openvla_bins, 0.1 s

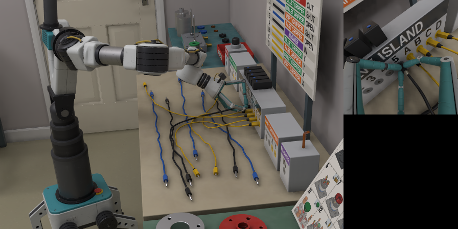R 315 -22 1866, 87 50 2, -49 87 -6, 8, tips 0 -4 164, 12 6 166, -12 7 166. Base. Camera 877, -6 -89 -45

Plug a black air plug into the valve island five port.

128 128 128 128 128 128 0 128 129 127 126 126 126 130 127 127 128 128 128
